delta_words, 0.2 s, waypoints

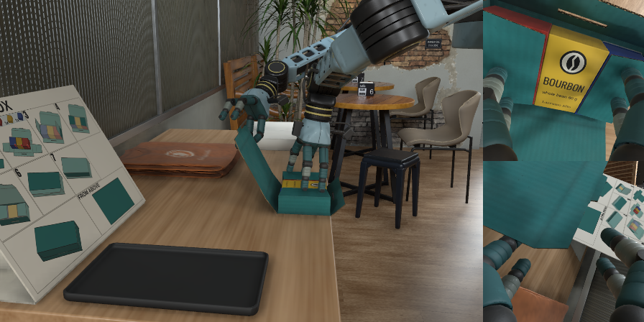R -12 211 1098, -48 53 -70, -41 -84 -35, 75, tips 19 -46 131, 19 46 131, -19 46 131, -19 -46 131. L 143 300 993, -17 99 -2, 14 1 -99, 112, tips 19 67 131, 19 -66 132, -19 -67 131, -19 64 132. Base. Camera 354, 0 25 97, 100 1 0

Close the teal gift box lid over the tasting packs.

R right 28 up 11 near 4 tipnear 1 cw 1 tipright 16 close 2t500502500i500500500m500500500r500500500 L right 4 tipnear 2 tipleft 14 close 11t499497501i500504501m500500501r500501499 B500500500
